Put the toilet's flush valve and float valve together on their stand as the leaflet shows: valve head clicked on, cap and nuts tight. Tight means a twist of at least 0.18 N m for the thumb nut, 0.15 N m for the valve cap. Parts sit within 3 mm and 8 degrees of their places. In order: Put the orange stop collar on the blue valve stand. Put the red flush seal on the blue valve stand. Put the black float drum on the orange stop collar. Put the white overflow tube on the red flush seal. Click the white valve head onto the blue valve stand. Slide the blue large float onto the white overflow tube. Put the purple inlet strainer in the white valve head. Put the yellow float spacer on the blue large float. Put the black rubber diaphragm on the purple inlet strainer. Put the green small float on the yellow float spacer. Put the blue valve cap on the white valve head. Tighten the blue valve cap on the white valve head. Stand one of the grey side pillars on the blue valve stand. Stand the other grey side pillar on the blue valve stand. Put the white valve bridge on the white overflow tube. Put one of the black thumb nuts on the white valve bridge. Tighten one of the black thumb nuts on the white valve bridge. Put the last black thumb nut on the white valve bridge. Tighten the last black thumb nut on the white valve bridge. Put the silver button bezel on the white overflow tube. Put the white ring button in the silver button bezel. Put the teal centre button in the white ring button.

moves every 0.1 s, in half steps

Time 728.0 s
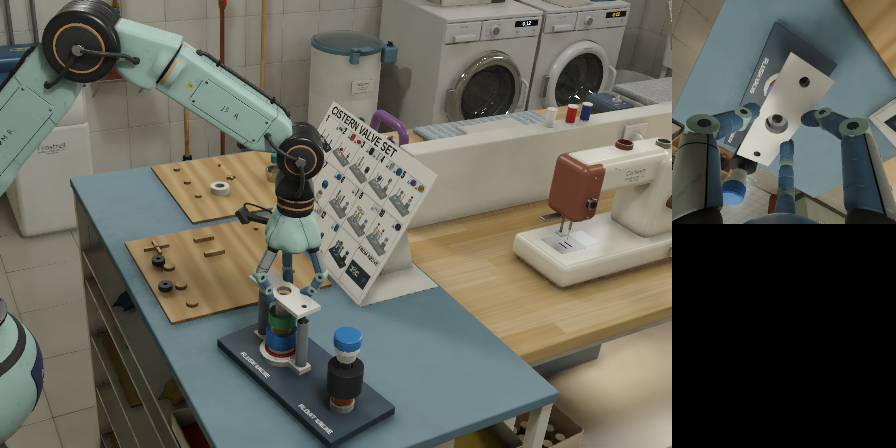C527 R491679537497600498576504564047t500461647i523517644m478517644e416577532

R500506502
R500506500
R500506500
R500506500
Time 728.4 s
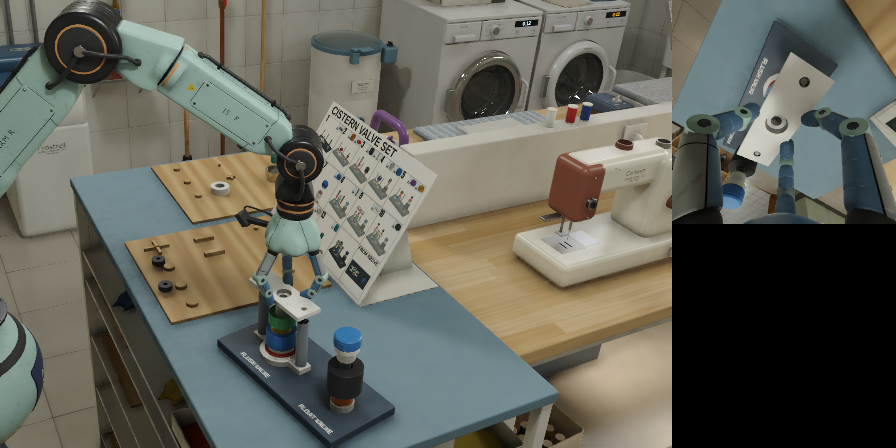C527 R491681537497600498576504564046t500461647i523517644m478517644e417577532

R500506500
R500504500
R500504500
R500506500
